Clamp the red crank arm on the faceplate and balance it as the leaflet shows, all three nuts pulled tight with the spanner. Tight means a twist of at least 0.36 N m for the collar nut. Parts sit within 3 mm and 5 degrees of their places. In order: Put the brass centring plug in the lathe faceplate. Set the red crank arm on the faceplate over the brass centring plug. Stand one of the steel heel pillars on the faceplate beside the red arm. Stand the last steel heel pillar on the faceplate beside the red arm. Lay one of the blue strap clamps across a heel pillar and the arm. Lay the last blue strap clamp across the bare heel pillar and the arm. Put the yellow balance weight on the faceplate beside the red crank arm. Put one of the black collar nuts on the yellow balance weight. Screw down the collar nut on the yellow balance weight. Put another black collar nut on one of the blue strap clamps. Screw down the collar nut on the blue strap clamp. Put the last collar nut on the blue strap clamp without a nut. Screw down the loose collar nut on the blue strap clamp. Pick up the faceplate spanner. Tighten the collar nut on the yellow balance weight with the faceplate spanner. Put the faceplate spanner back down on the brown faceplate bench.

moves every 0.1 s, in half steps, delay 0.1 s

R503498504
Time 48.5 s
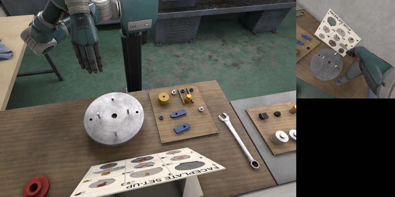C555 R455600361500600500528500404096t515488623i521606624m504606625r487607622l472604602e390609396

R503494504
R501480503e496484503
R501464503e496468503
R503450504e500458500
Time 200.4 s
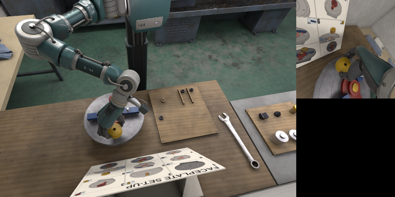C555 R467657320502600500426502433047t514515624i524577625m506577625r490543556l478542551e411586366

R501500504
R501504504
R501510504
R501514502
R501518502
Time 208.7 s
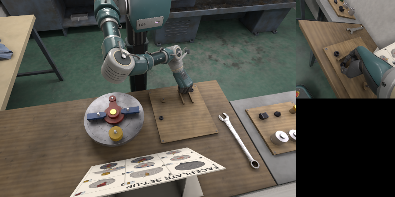C555 R548682391500600500568500427004t516532623i516561624m506544569r490540562l479540556e473606358

R501500502t500507498i500493498m500500497r500501497l500500498
R501496502m500500497l500500498
R501490502t500508498m500500497r500501497l500501498
R501486502l500501498
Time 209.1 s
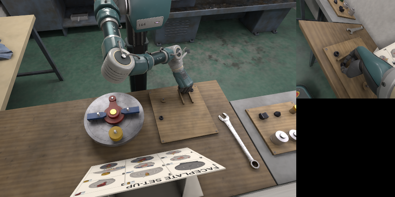C555 R549682392500600500568500427004t516533623i516561624m507544565r490541559l478540553e473606358

R500482502
R500478502i501492498m500501499r500501499l500501499
R501476502
R501486502
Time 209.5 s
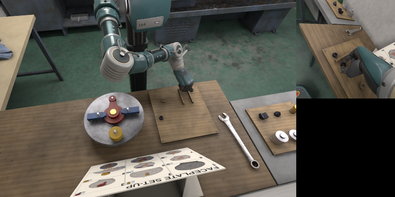C555 R548677392500600500568500427004t515533623i516561624m507544563r490542556l478542551e472604357

Rm500501499r500501499
hold
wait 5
R497476497500498500500
R488452491500492500500e474454490
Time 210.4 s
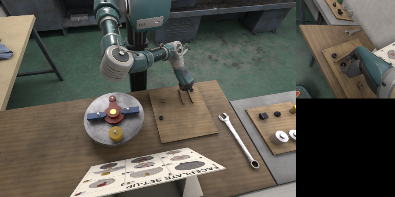C555 R548676392500600500568500427004t515533623i516561624m507545562r490543556l478542551e471602357

R471448475498482500500
R455458463500470500500
R445472454500464500500
R443482452500462500500e385452502
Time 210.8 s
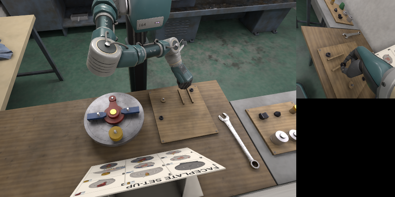C555 R541666385500600500579500439004t515533623i516561624m507545562r490543556l478542551e453590354

R445486452500460500500e391452511
R445486452502460500500e401448520
R445488452502462500500e412444525
R445488452500462500500e436436528
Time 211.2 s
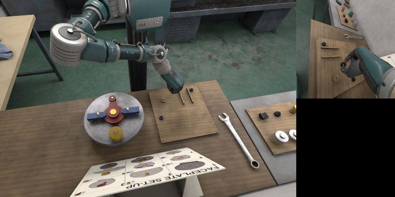C555 R530664375500600500592500461004t515533623i516561624m507545562r490543556l478542551e437582356

R449488455500464500500e452438528
R452486460500464500500e471432528
R459488466500468500500e488436524
R467490466498476500500e484472517
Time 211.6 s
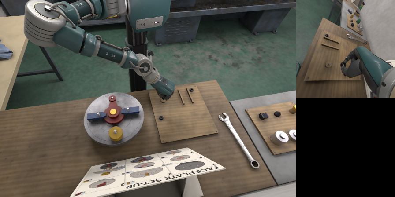C555 R518661365500600501599500488004t515533623i516561624m507545562r490543556l478542551e425568362

R472492471500480500500
R467492474500476500500
R456490467500468502500
R446488459501464502500
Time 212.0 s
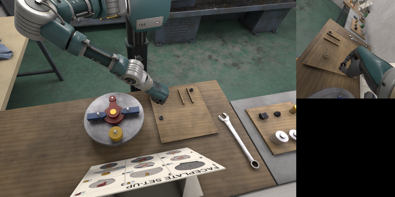C555 R511659358501600500600499505004t515533623i516561624m507545562r490543556l478542551e417570365

R445486454502460500500
R447486455500460500500
R447486453500460500500
R446486450500460500500
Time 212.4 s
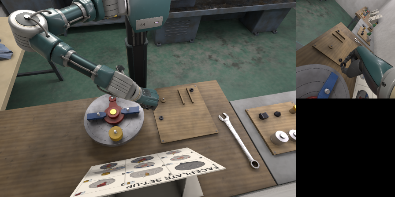C555 R499656348500600501595500533004t515533623i516561624m507545562r490543556l478542551e407582368

R446486450500460500500
R445486452500460502500e512504493
R445486454500460502500e522498487
R445486452500462502500e526500484
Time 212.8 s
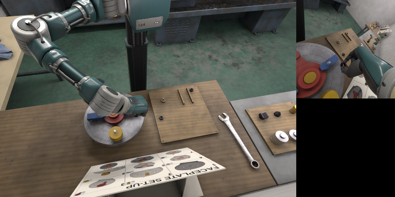C555 R486653336501600501581499559004t515533623i516561624m507545562r490543556l478542551e408585368

R443488452500462502500e531502481
R445488454500462502500
R450492458500464502500
R459502466499470504500
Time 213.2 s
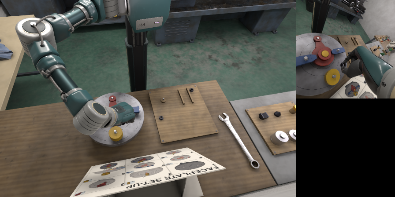C555 R473650324501600502558498581004t515533623i516561624m507545562r490543556l478542551e415585364

R474516478499480504500
R488522489498490501500
R499516498498496501500
R501506502
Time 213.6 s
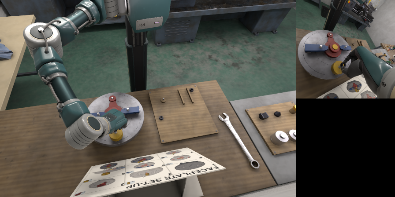C555 R467654320500600501547499588004t515533623i516561624m507545562r490543556l478542551e418588362

hold
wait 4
R501498504
hold
hold
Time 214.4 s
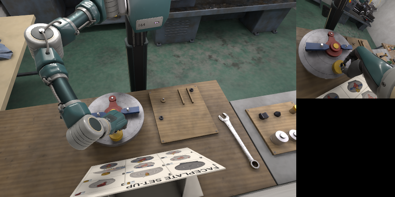C555 R468654320499600501547499588004t515533623i516561624m507545562r490543556l478542551e418588362

Rt501508498i501491497
R501502502501500496500
R500508502501500494500
R499510504501500496500
R501510504
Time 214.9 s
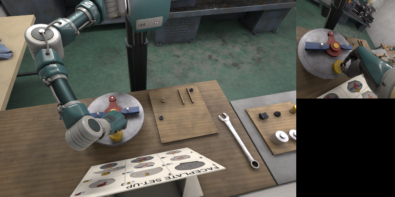C555 R468655320502600502547498588005t515533623i516560624m507545562r490543556l478542551e418589362

R503508505
R501508502
R501504502e507498497
hold
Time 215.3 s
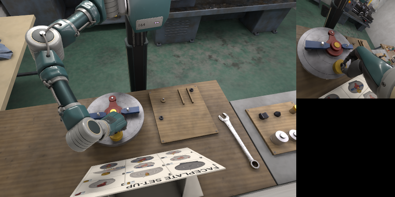C555 R468657320502600502547497588005t515533623i516560624m507545562r490543556l478542551e418590362

hold
hold
R501500502498510501500
R503500503497526505500
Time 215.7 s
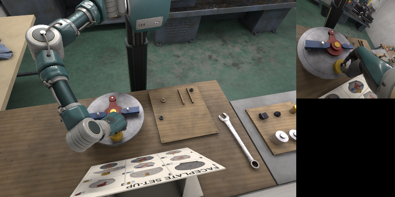C555 R468657320502600502547497588005t515533623i516560624m507545562r490543556l478542551e418589362

R501500502497558505500
R501500502498586501500e431496539
R499500504498600500500
R500500502500604498500e423492556
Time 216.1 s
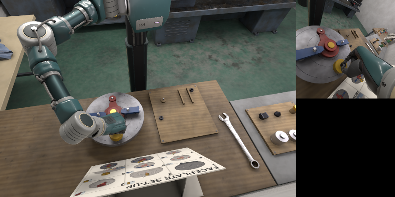C555 R468657320499600500578501563005t515533623i516560624m507545562r490543556l478542551e409588367

R500500502500606498500
R501500502498602500500
R501500502498588500500e459482542
R501500502500574500500
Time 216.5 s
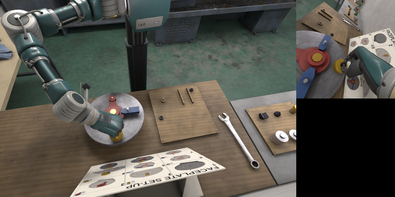C555 R468657320499600500600501490004t515533623i516560624m507545562r490543556l478542551e394586379

R501500502500566500500
R501500504500562500500
R501500504500560500500t503509498i501492498e489506512
R501502504500560500500e487522511
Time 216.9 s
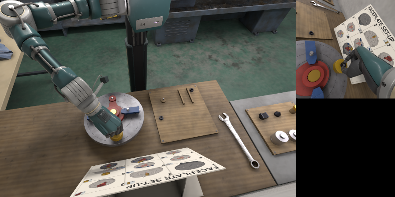C555 R468657320500600501579501438005t515533623i516560624m507545562r490543556l478542551e389582384

R501502504500564500500
R501500502500568502500
R503500503500572502500
R501502502500582502500
